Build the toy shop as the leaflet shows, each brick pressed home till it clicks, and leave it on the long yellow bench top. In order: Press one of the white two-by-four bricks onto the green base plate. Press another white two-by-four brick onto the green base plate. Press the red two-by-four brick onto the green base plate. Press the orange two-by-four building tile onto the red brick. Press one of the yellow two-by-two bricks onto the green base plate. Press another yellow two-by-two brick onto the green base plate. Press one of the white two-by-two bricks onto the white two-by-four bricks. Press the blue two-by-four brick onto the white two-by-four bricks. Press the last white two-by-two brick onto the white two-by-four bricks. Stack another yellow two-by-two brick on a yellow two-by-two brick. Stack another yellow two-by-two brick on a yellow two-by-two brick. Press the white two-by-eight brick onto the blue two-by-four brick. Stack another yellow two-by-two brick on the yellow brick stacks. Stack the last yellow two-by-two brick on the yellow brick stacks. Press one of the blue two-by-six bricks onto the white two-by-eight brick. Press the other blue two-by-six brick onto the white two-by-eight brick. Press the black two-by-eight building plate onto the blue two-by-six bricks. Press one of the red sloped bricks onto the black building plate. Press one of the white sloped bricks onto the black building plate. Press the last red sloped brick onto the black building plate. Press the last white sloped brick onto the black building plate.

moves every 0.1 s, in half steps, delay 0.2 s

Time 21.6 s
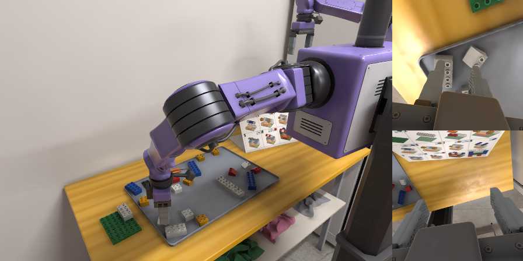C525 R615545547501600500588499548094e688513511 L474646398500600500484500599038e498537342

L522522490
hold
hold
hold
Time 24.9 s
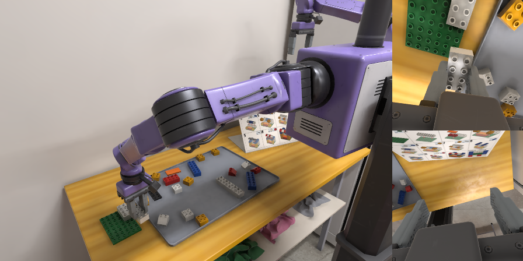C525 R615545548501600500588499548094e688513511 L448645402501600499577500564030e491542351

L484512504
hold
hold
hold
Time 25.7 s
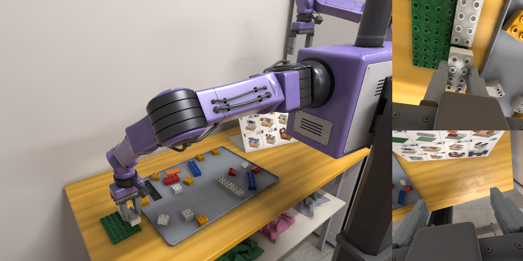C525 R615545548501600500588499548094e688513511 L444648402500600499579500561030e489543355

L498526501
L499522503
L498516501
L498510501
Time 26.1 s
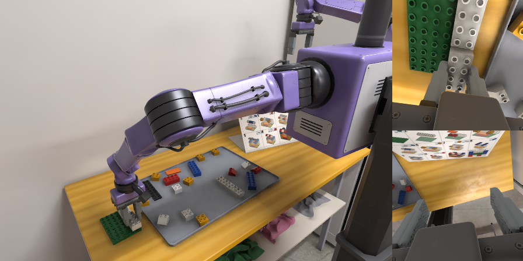C525 R615545548501600500588499548094e688513511 L444653402500600499579500561030e487544357

hold
L500504500
hold
hold
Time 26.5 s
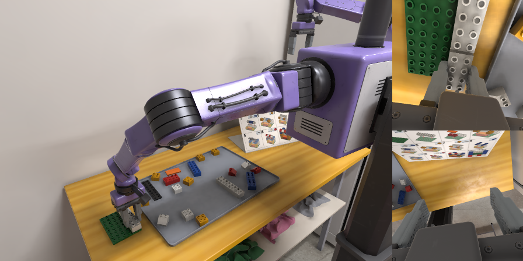C525 R615545547501600500588499548094e688513511 L444654402500600499579500561030e487545358

L500500500
L500496500
L498496501
L499496503
hold
L501500502
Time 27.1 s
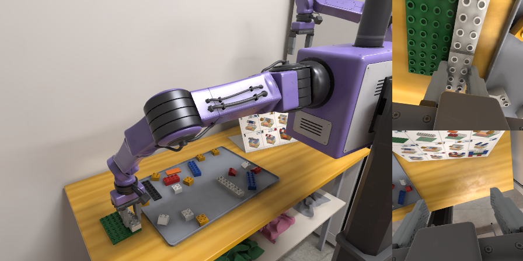C525 R615545548501600500588499548094e688513511 L444654402500600499579500561030e487545358

L500504500
L500506500
hold
hold
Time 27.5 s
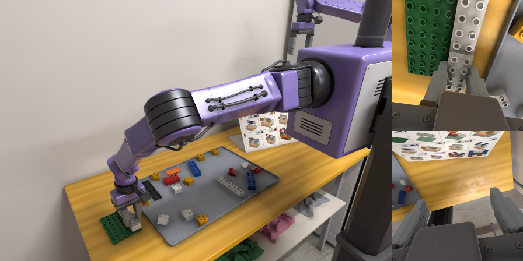C525 R615545548501600500588499548094e688513511 L444654402500600499579500561030e487545358

L500502500
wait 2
L500510500
L500516500
L500524500
L500530500
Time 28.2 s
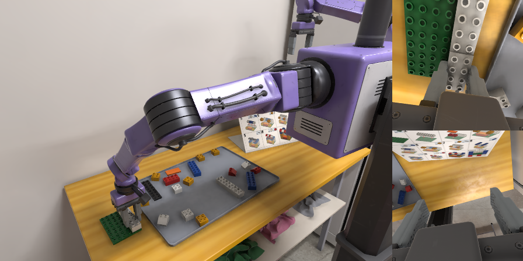C525 R616545547501600500588499548094e688513511 L444654403500600499579501561030e487545359

L500530500501500497500
L500524500
L500514500
L500504500
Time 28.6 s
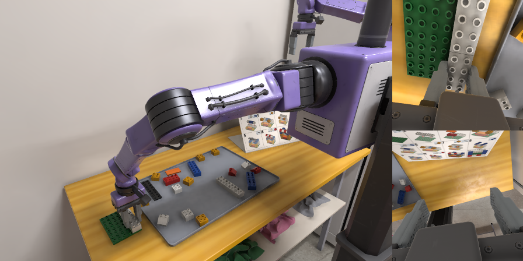C525 R616545547501600500588499548094e688513511 L444655402500600499579501561030e486545360

L500502500
hold
hold
hold
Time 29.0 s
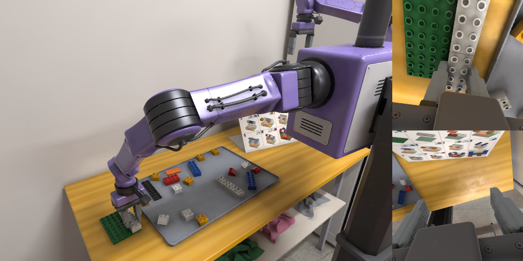C525 R615545547501600500588499548094e688513511 L444655403500600499579501562030e487545359

hold
L500500500499500498514
L500500500499500498510
hold
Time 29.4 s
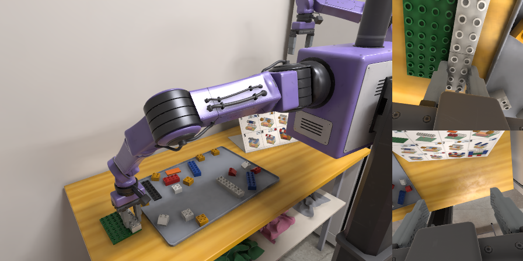C525 R615545548501600500588499548094e688513511 L444655403500600499579500561030e487545359

L500500500
L501496502
L503478501
L504458507500504500500
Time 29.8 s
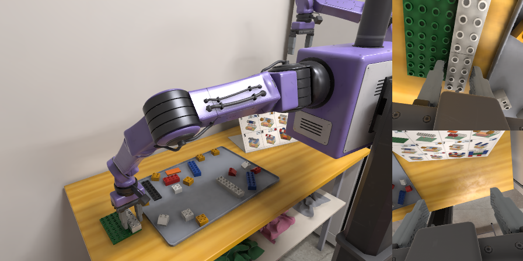C525 R615545548501600500588499548094e688513511 L444655402501600499579500561040e486545359

L514448529500516500500
L527454556500532500500
L536468574500556500500
L538482582500578500500
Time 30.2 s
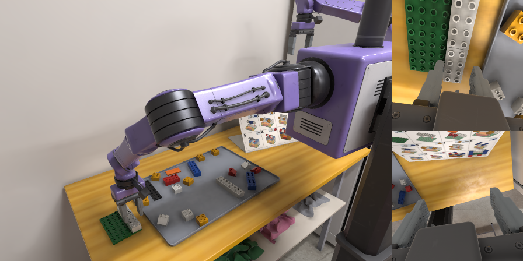C525 R615545547501600500588499548094e688513511 L446648406500600499583500555040e488544356

L542492589500592500500
L546496600500596500505
L550500607500596500500
L552500611500596500497
